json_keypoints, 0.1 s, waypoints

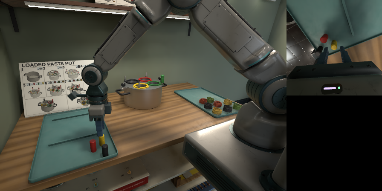R 371 455 957, 0 0 -100, 94 -34 0, 36. Base. Camera -141 531 1308, 83 -42 -38, -44 -90 2
{"arm": {"points": [371.1, 455.2, 1077.3, 344.9, 464.5, 957.3, 397.2, 445.3, 957.3]}, "base": [0.0, 0.0, 0.000]}

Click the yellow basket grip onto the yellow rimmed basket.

{"arm": {"points": [371.5, 455.5, 1055.9, 345.4, 465.3, 935.9, 397.5, 445.6, 935.9]}, "base": [-0.1, 0.0, 0.001]}
